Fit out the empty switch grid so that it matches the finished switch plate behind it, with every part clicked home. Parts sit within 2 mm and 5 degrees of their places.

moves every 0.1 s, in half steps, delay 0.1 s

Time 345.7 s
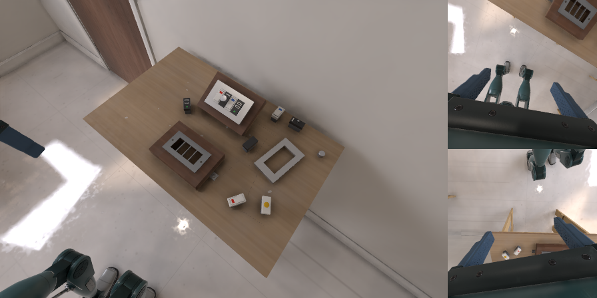C564 R464587224500600502407500537110e489543155 L413580290498600498593501462110e343545287

hold
B503499500
B510495500
B520490500
B531486500
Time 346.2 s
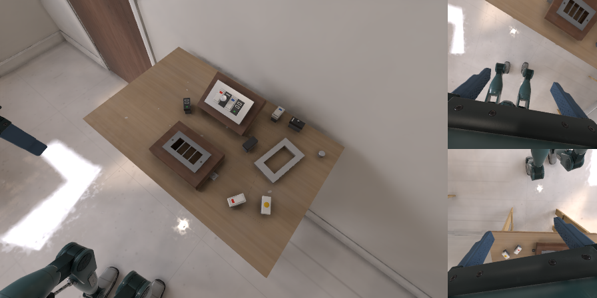C564 R467586227501600502407500537110e492543158 L416580293499600498593501462110e346545290

B540482500
B547478500
B553475500
B558473500
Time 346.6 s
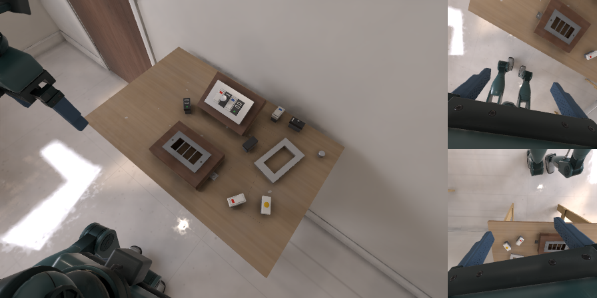C564 R483587241501600502407500537110e508543172 L432580307498600498593501462110e362545305

B560472500
B561471499
B559472499
B556474500
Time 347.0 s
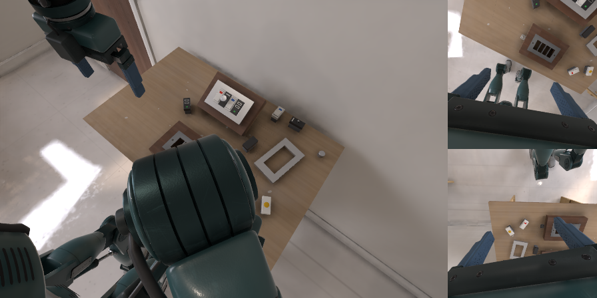C564 R502587258500600502407500537110e524543186 L451580324498600498593501462110e378545319

B552476500
B546478500
B539482500
B530486500
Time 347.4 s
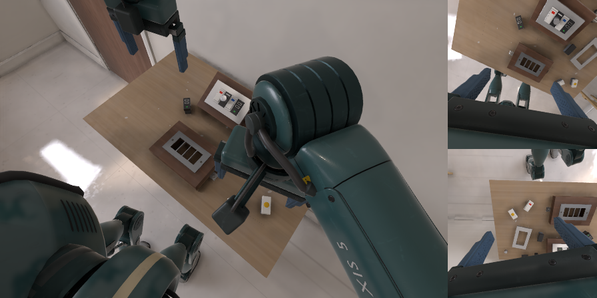C564 R522587276500600502407500537110e546543206 L471580342498600497593501462110e400545339

B520491500
B509496500
hold
hold
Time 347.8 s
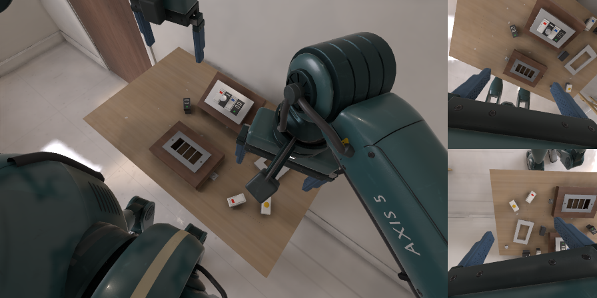C564 R526587280500600502407500537110e550543210 L475580345498600498593501462110e405546343

hold
hold
hold
hold
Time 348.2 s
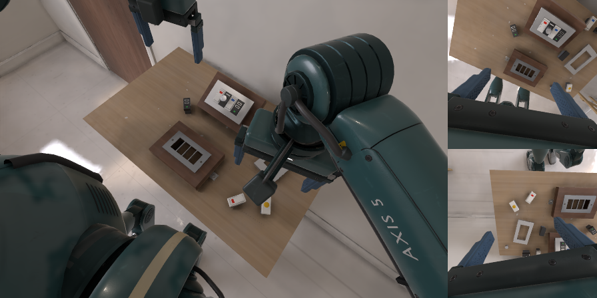C564 R526587279500600502407500537110e550543210 L475580345498600498593501462110e404545343

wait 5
L494504499500502500500
L466518494497508493500
L436536489494516487500
L417544487494520482500
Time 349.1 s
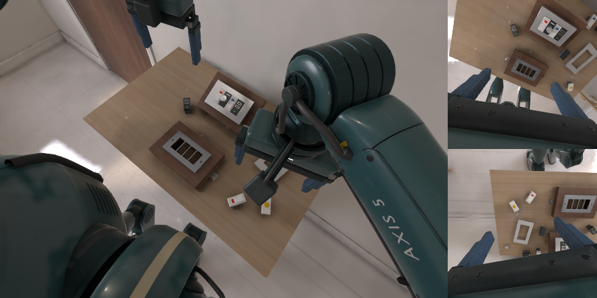C564 R526587279500600502407500537110e550543210 L470583344501600496591497459110e395549347

L414544483494522482500
L417544482493522484500
L417546482492522486500
L416544484490522485500
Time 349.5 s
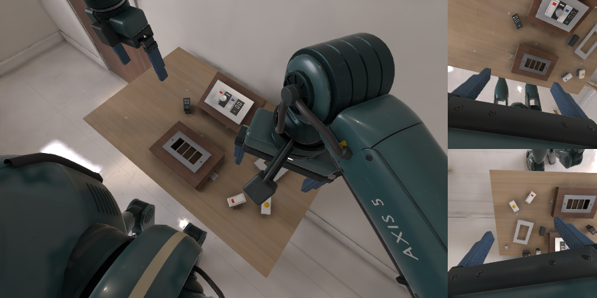C564 R526587279500600502407500537110e550543210 L452593342513599491582484445110e371559352

L415542486492522483500e387548485
L416542484493522484500
L416544484493522484500
L415544481493522484500
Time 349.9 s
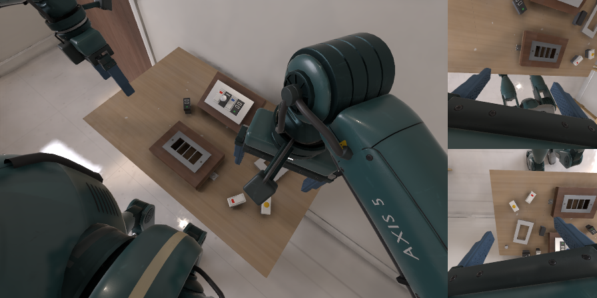C564 R526587280500600502407500537110e550543210 L436601339522596484571473435110e352567349

L415542481493522484500
L415542481492522486500
L417542482492520486500
L417542482493520484500
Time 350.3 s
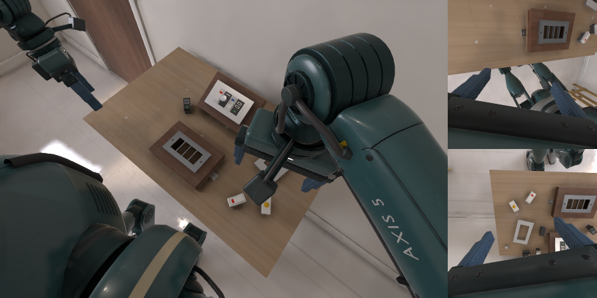C564 R526587279500600502407500537110e550543210 L416612335531591474554461426110e325578332

L422540483495520485500
L450524490496514491500
L483508497
hold
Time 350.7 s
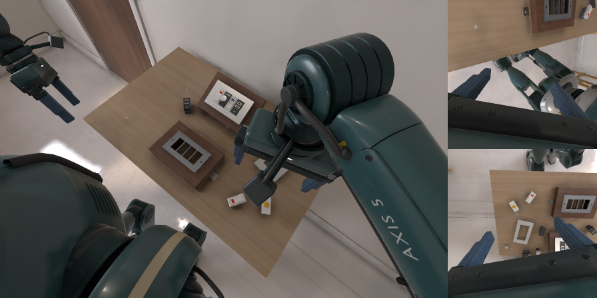C564 R526587279500600502407500537110e550543210 L403618332536587467541454422110e315579320

hold
hold
hold
R504504498
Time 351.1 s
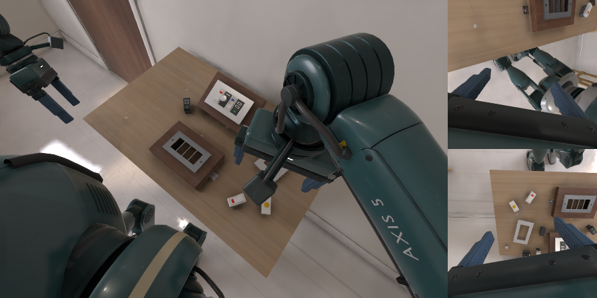C564 R526587279500600502407500537110e550543210 L403619332535587467541454422110e315579320

R509506496500502500500
R512510496502502501500e500508488
R513512494502502501500e499508483
R517516492502504501500e501516482
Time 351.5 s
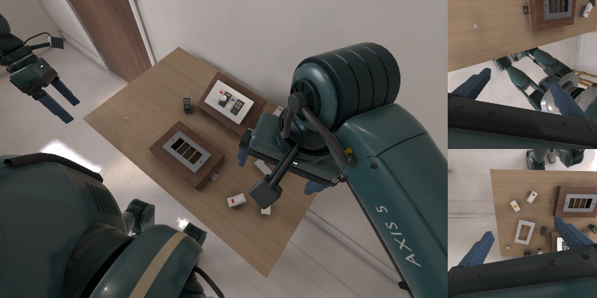C564 R528589278500600503408499538110e551545208 L403619332535588467541454422110e315579320

R521520489e503520480
R521524489502502501500e503522480
R521528489503502502500e504528479
R519532488502502504500e504530479
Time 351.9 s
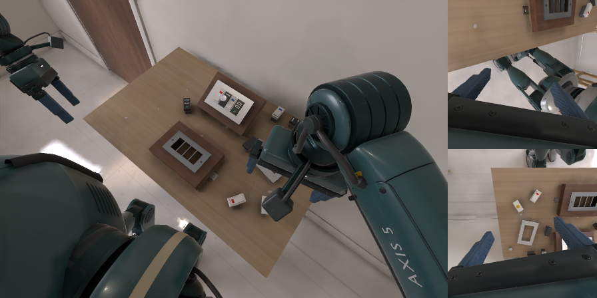C564 R532593276499600504408498540110e551549205 L403618332535587467541454422110e315580320

R516536489e505532480
R514540492502498504500e506536487
R510542495501496505500e508540486
R506546494501494505500e508542491
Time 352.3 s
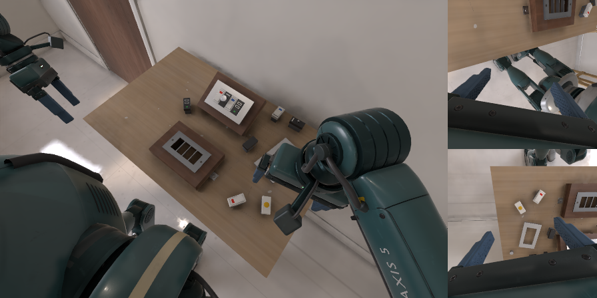C564 R535601275496600506408494540110e552556200 L403619332535587467541454422110e315580320

R502550497502492504500e509546494
R496550500502490504500e508542498
R490550505501486505500e511542505
R486550508501484505500e512546514
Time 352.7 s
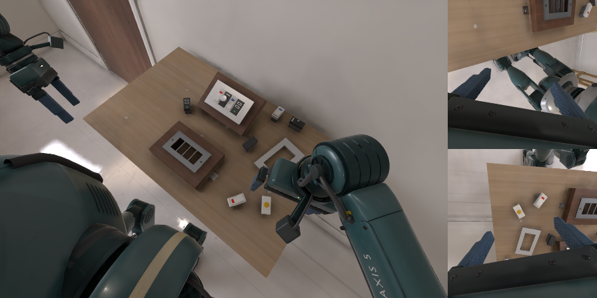C564 R535612274492599506406490533110e554565199 L403618332535588467541454422110e315579320

R482548510501482503500e514544516
R477546512502480501500e514538523
R473544514502478501500e515534525
R472540516503476499500
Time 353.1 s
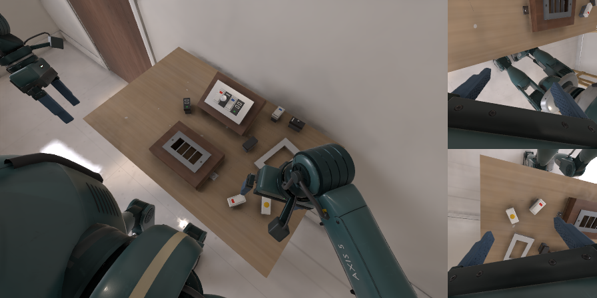C564 R531622277488599506403487520110e557575202 L403619332535588467541454422110e315580320

R470538515501474498500
R471534513501474498500e512526533
R471532513502474497500
R472528511500476496500
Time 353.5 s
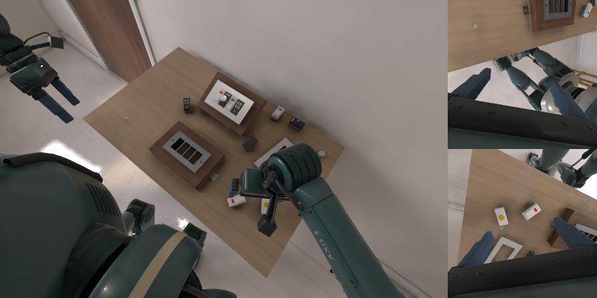C564 R525630280488599505401488501110e560581209 L403618332535588467541454422110e315579320

R476526509499476495500e510518534
R480522506501476494500e507494530
R482518506501478494500e509476527
R485516502500480493500e507482527
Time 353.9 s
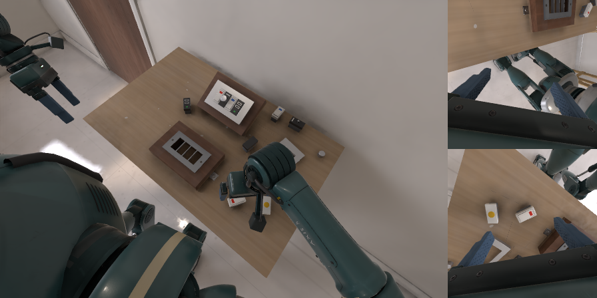C564 R519636282493600503402493481110e562583217 L403619332535588467541454422110e315580320

R488514504500482493500e506492525
R490514501499484495500e503494525
R493510500499486495500e504494516
R495506501500490496500e503492514
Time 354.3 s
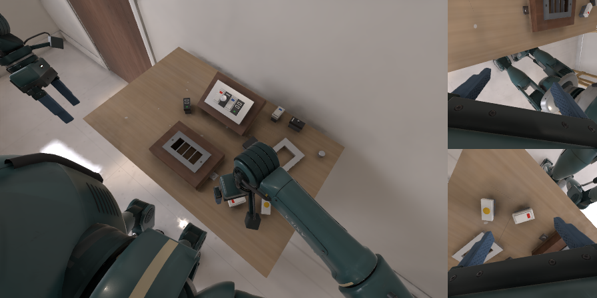C564 R517638283497600502405498469110e562581222 L403618332535588467541454422110e315580320

R496506500499492497500
R497504501499494497500
hold
hold
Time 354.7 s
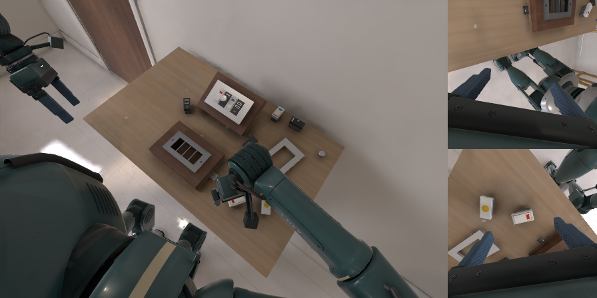C564 R516639283499600501406500465110e563580224 L403619332535588467541454422110e315580320

hold
R500522500500498500460
R500544500500498500460
R499554497500500500460
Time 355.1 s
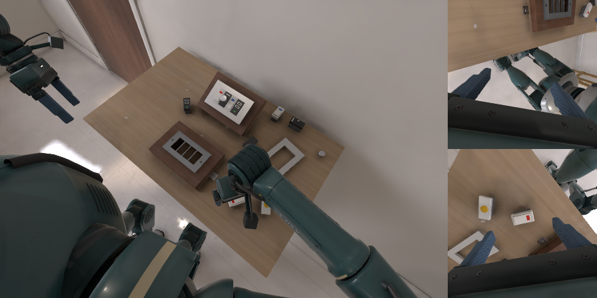C564 R516642283499600501407500464101e563581224 L403619332535588467541454422110e315580320

R498550499500500500468
R498540499
R500528500
R502522501
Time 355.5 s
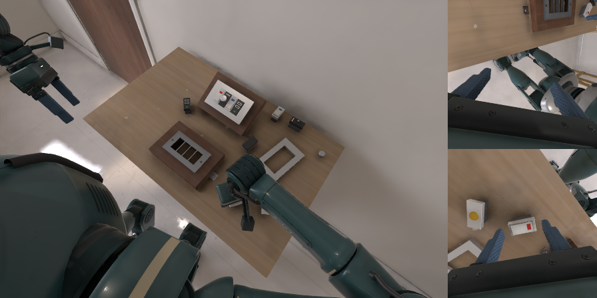C564 R516653283499600501407500464064e563585226 L403619332535588467541454422110e315580320

R502518501
R500512500
hold
hold
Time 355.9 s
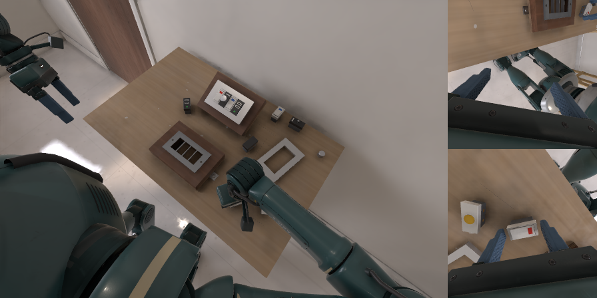C564 R516655283499600501407500464064e563585226 L403619332535588467541454422110e315580320

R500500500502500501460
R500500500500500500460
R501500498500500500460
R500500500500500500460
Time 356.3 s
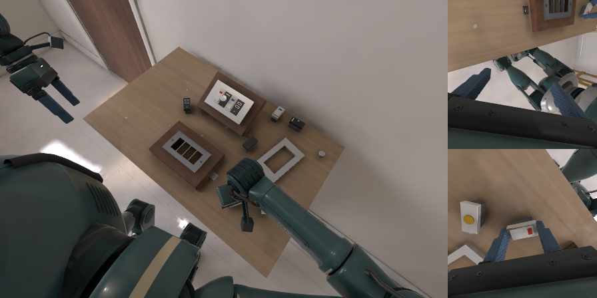C564 R517655283499600501407500464050e563585226 L403619332535588467541454422110e315580320

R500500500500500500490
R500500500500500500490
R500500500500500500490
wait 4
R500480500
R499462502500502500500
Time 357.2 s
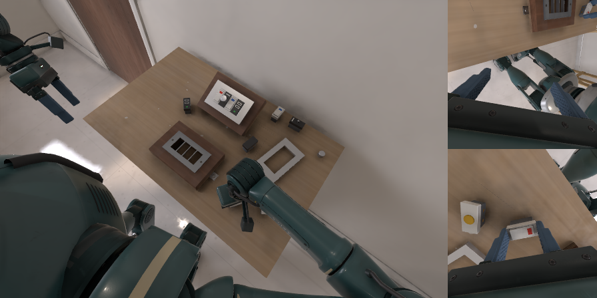C564 R516654283499600501407500464049e563585226 L403619332535588467541454422110e315580320

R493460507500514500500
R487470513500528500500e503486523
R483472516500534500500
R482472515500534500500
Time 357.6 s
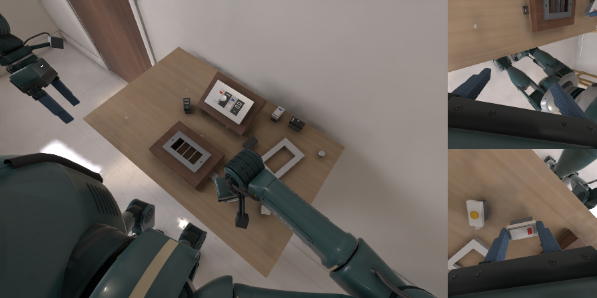C564 R514646285499600502402500480050e563582229 L403619332535588467541454422110e315579320

R482472515500534500500
R483472516500534500500
R485474517500534500500
R483476516500536500500
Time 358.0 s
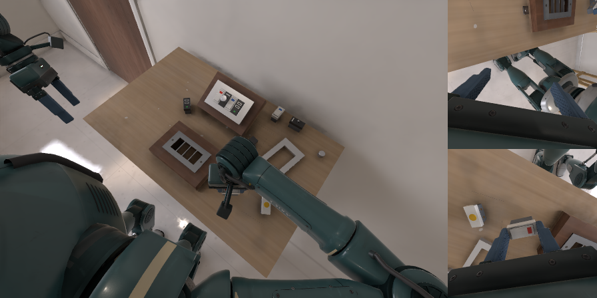C564 R511641287500600502400500502049e563581234 L403619332535588467541454422110e315579320

R480484518500536500500
R478494521499536502500
R475500525499536502500
R474500524500536500500
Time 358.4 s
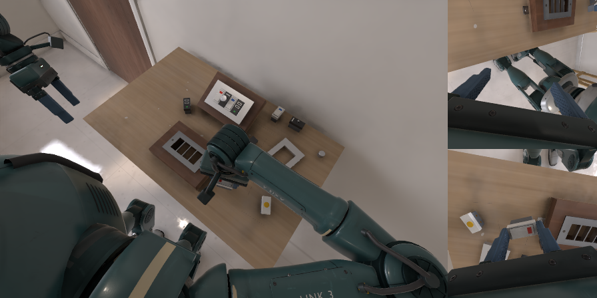C564 R506638292500600501405500532049e562581244 L403619332535588467541454422110e315579320

R475500522500536500500
R475500522500536500500
R475500522500538500500
R474500524500538500500e488496542
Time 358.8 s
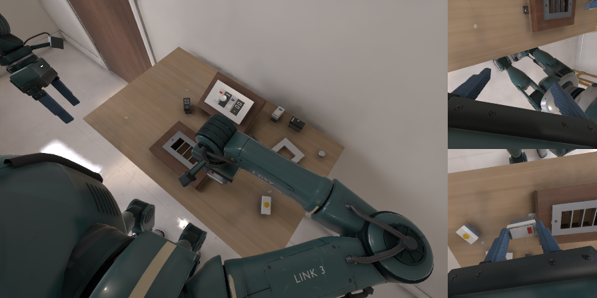C564 R500638297501600501418500557049e560582253 L403619332535588467541454422110e315579320

R474500524502536501500
R474500524502536501500
R475500522500538500500
R477500523500536500500
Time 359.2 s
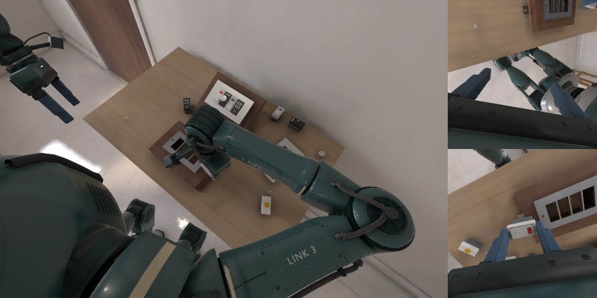C564 R495639301501600501434500575049e558581260 L403619332535588467541454422110e315580320

R477500523500536500500
R475500522500536500500
R475500522500536500500
R474500524500538500500
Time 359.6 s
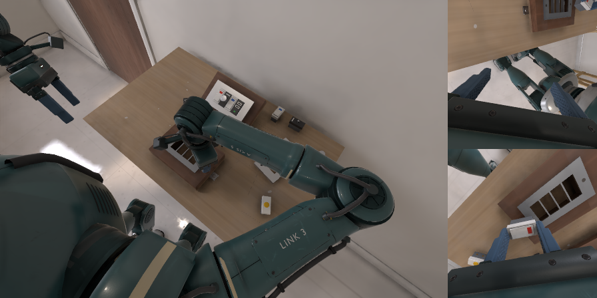C564 R489639307501600500459500591049e554582269 L403619332535588467541454422110e315580320

R474500524500538500500
R474500524502536501500
R474500524502536501500
R474500524500536500500e479494531
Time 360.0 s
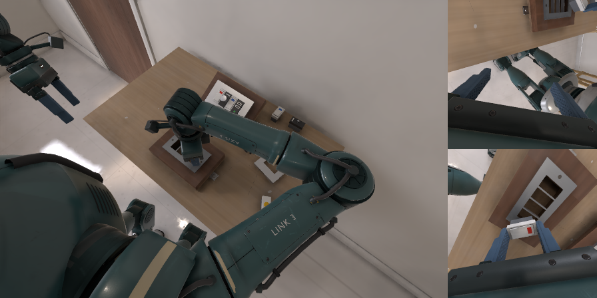C564 R484639311501600500483500598049e550583275 L403619332535588467541454422110e315580320

R475500522500536500500
R474498524500538500500
R475500525500538500500
R474500524500536500500
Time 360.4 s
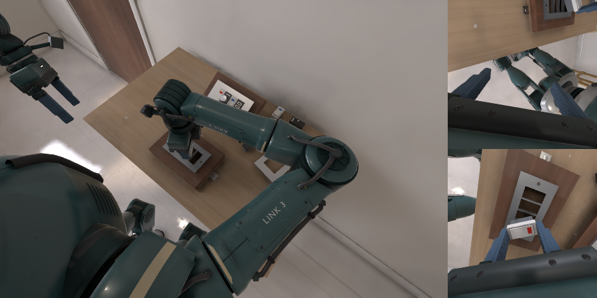C564 R477639317501600499514500599049e544583283 L403619332535588467541454422110e315580320

R475500522500536500500
R475500522500536500500
R475500525500536500500
R477500523502536501500
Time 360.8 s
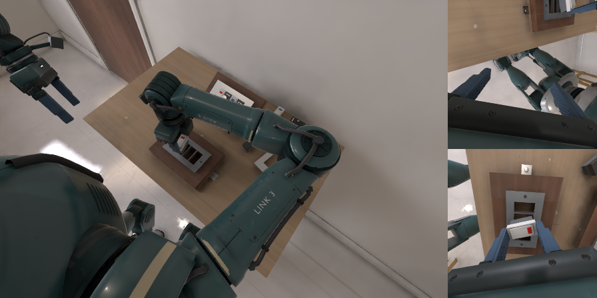C564 R473639321501600499537501593049e540583287 L403619332535588467541454422110e315580320

R482506517502530501500
R488514512500520500500
R490518508500516500500
R491516506500516500500
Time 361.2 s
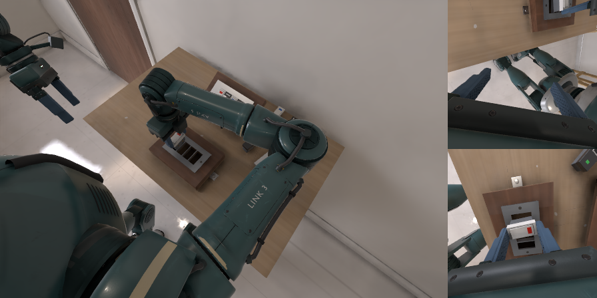C564 R469641325501600499556500583049e536585291 L403619332535588467541454422110e315580320

R493510503500510500500
hold
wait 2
R503502499
R503502499501502498500
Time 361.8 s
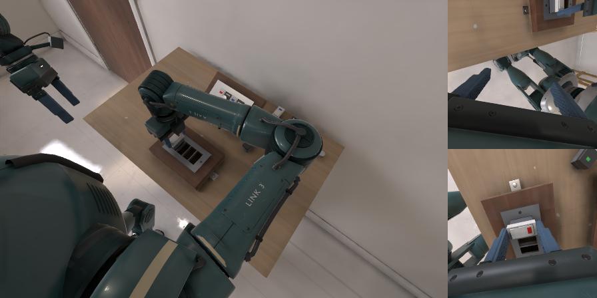C564 R468642326501600499560500580049e535586291 L403619332535588467541454422110e315580320

R503502499
R500500500500500500500
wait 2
R501502498
hold
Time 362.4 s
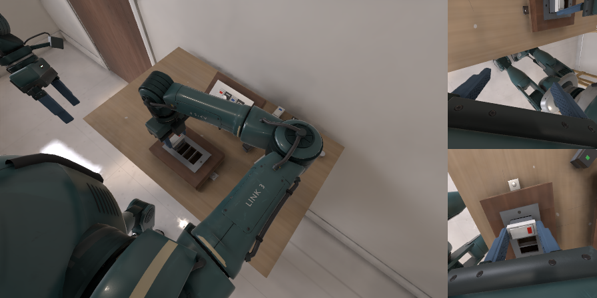C564 R468643326501600499560500580049e535586291 L403619332535588467541454422110e315580320

R498502499
R498504499
R500506500
hold
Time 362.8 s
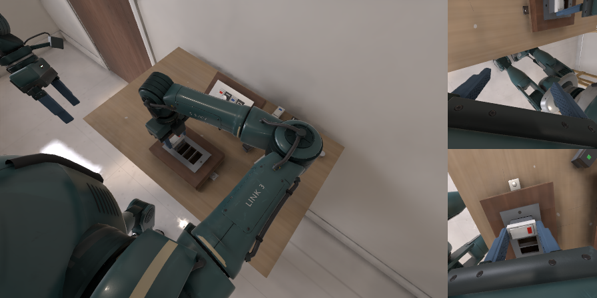C564 R468644325501600499560500580049e536586291 L403619332535588467541454422110e315580320

R500502500
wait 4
R501502498
hold
R501500498500500500500
R501500498
hold
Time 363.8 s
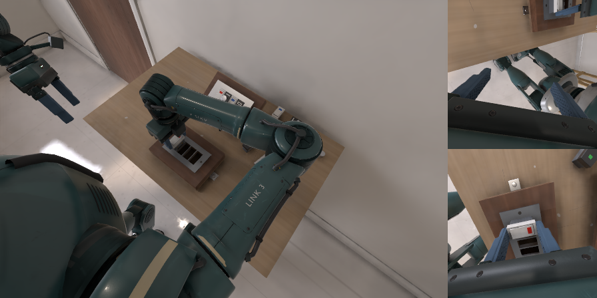C564 R468644325501600500560500580049e536586291 L403619332535587467541454422110e315580320

hold
R501506498
R501512498
R501514498
R501514498
